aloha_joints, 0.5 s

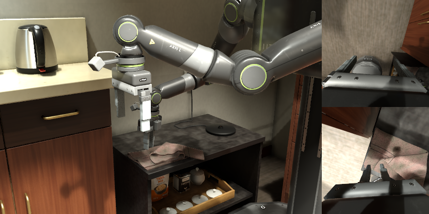R joints -15 40 96 39 -75 64, 315 -478 543, 7 -1 -100, -90 -43 -6, 26. L joints 65 -22 52 -3 -114 32, 593 -92 826, 0 0 -100, 0 -100 0, 110. Torso joints 580. Camera 939 555 1083, -53 -80 -30, -83 55 0
[1.128, -0.391, 0.914, -0.053, -1.981, 0.553, 1.00, -0.260, 0.705, 1.668, 0.682, -1.315, 1.125, 0.24, 0.580]

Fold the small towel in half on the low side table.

[1.127, -0.392, 0.917, -0.054, -1.983, 0.553, 1.00, -0.183, 0.639, 1.626, 0.614, -1.491, 0.816, 0.24, 0.580]
